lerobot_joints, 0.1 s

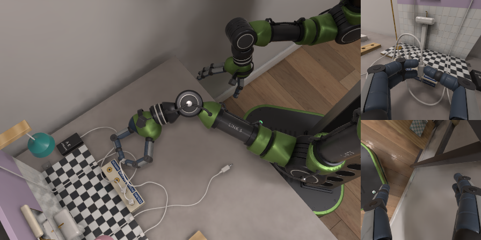R joints -23 -15 118 19 -110 30, 375 -61 677, 43 18 -88, 90 -14 41, 126, tips 0 -75 146, 12 74 147, -12 74 147. L joints -14 -1 102 -68 -48 164, 585 314 849, 33 93 -19, 94 -33 0, 9, tips 0 13 129, 12 -12 131, -12 -12 131. Torso joints 496. Camera 379 499 1684, 9 -37 -92, -98 -20 -2
{"right_j1.pos": -23.0, "right_j2.pos": -14.9, "right_j3.pos": 117.6, "right_j4.pos": 18.8, "right_j5.pos": -110.0, "right_j6.pos": 29.8, "right_grip.pos": 100, "right_thumb_x.pos": 0.0, "right_thumb_y.pos": -74.8, "right_thumb_z.pos": 145.6, "right_index_x.pos": 11.5, "right_index_y.pos": 73.6, "right_index_z.pos": 146.7, "right_middle_x.pos": -11.5, "right_middle_y.pos": 73.6, "right_middle_z.pos": 146.7, "left_j1.pos": -13.9, "left_j2.pos": -0.9, "left_j3.pos": 102.2, "left_j4.pos": -67.6, "left_j5.pos": -48.0, "left_j6.pos": 163.6, "left_grip.pos": 7, "left_thumb_x.pos": 0.0, "left_thumb_y.pos": 13.3, "left_thumb_z.pos": 128.7, "left_index_x.pos": 11.5, "left_index_y.pos": -12.3, "left_index_z.pos": 130.7, "left_middle_x.pos": -11.5, "left_middle_y.pos": -12.3, "left_middle_z.pos": 130.6, "t1.pos": 495.5}

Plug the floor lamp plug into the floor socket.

{"right_j1.pos": -23.0, "right_j2.pos": -14.9, "right_j3.pos": 117.6, "right_j4.pos": 18.8, "right_j5.pos": -110.0, "right_j6.pos": 29.8, "right_grip.pos": 100, "right_thumb_x.pos": 0.0, "right_thumb_y.pos": -74.8, "right_thumb_z.pos": 145.6, "right_index_x.pos": 11.5, "right_index_y.pos": 73.6, "right_index_z.pos": 146.8, "right_middle_x.pos": -11.5, "right_middle_y.pos": 73.6, "right_middle_z.pos": 146.8, "left_j1.pos": -11.2, "left_j2.pos": 0.2, "left_j3.pos": 97.8, "left_j4.pos": -73.9, "left_j5.pos": -45.2, "left_j6.pos": 167.7, "left_grip.pos": 4, "left_thumb_x.pos": 0.0, "left_thumb_y.pos": 11.9, "left_thumb_z.pos": 128.1, "left_index_x.pos": 11.5, "left_index_y.pos": -10.4, "left_index_z.pos": 129.5, "left_middle_x.pos": -11.5, "left_middle_y.pos": -10.8, "left_middle_z.pos": 130.2, "t1.pos": 495.5}
